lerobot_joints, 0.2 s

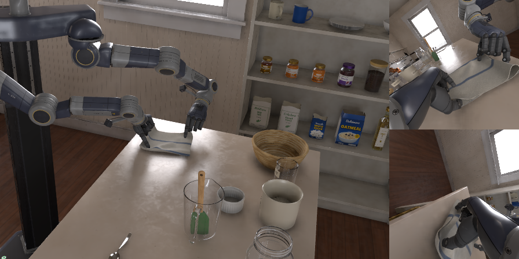R joints -71 59 12 32 29 -74 -110, 216 403 16, 18 39 -90, -94 34 -4, 58, tips 15 -1 124, 15 100 125, 6 43 74, -10 40 66, -21 39 60. L joints 66 84 133 43 -93 -111 -142, 252 566 26, 17 -37 -91, -73 57 -37, 21, tips 15 -22 124, 15 -72 125, 6 -43 74, -10 -40 65, -22 -39 59. Torso joints 654. Camera 1602 -218 904, -75 46 -48, 48 87 7
{"right_j1.pos": -70.8, "right_j2.pos": 59.4, "right_j3.pos": 11.7, "right_j4.pos": 32.2, "right_j5.pos": 28.7, "right_j6.pos": -74.3, "right_j7.pos": -109.8, "right_grip.pos": 60, "right_thumb_x.pos": 15.2, "right_thumb_y.pos": -1.0, "right_thumb_z.pos": 124.0, "right_index_x.pos": 15.1, "right_index_y.pos": 99.5, "right_index_z.pos": 124.5, "right_middle_x.pos": 6.1, "right_middle_y.pos": 43.5, "right_middle_z.pos": 74.0, "right_ring_x.pos": -9.8, "right_ring_y.pos": 40.0, "right_ring_z.pos": 66.2, "right_little_x.pos": -21.4, "right_little_y.pos": 39.1, "right_little_z.pos": 59.7, "left_j1.pos": 66.3, "left_j2.pos": 84.1, "left_j3.pos": 133.0, "left_j4.pos": 43.0, "left_j5.pos": -93.4, "left_j6.pos": -111.2, "left_j7.pos": -142.2, "left_grip.pos": 22, "left_thumb_x.pos": 15.0, "left_thumb_y.pos": -22.0, "left_thumb_z.pos": 124.4, "left_index_x.pos": 15.0, "left_index_y.pos": -72.0, "left_index_z.pos": 125.0, "left_middle_x.pos": 6.3, "left_middle_y.pos": -43.4, "left_middle_z.pos": 73.8, "left_ring_x.pos": -10.2, "left_ring_y.pos": -40.5, "left_ring_z.pos": 65.5, "left_little_x.pos": -21.6, "left_little_y.pos": -39.0, "left_little_z.pos": 59.5, "t1.pos": 654.1}

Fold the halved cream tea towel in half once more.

{"right_j1.pos": -70.8, "right_j2.pos": 58.9, "right_j3.pos": 11.6, "right_j4.pos": 33.0, "right_j5.pos": 28.1, "right_j6.pos": -74.2, "right_j7.pos": -108.7, "right_grip.pos": 30, "right_thumb_x.pos": 16.2, "right_thumb_y.pos": 22.0, "right_thumb_z.pos": 124.0, "right_index_x.pos": 16.1, "right_index_y.pos": 74.5, "right_index_z.pos": 125.5, "right_middle_x.pos": 6.1, "right_middle_y.pos": 43.5, "right_middle_z.pos": 71.0, "right_ring_x.pos": -9.8, "right_ring_y.pos": 40.0, "right_ring_z.pos": 63.2, "right_little_x.pos": -21.4, "right_little_y.pos": 39.1, "right_little_z.pos": 56.7, "left_j1.pos": 66.5, "left_j2.pos": 83.8, "left_j3.pos": 133.0, "left_j4.pos": 42.5, "left_j5.pos": -93.4, "left_j6.pos": -111.1, "left_j7.pos": -142.1, "left_grip.pos": 27, "left_thumb_x.pos": 14.1, "left_thumb_y.pos": -17.7, "left_thumb_z.pos": 124.5, "left_index_x.pos": 15.1, "left_index_y.pos": -72.2, "left_index_z.pos": 124.8, "left_middle_x.pos": 6.3, "left_middle_y.pos": -43.6, "left_middle_z.pos": 74.1, "left_ring_x.pos": -10.4, "left_ring_y.pos": -40.3, "left_ring_z.pos": 65.5, "left_little_x.pos": -20.6, "left_little_y.pos": -39.2, "left_little_z.pos": 59.5, "t1.pos": 653.8}
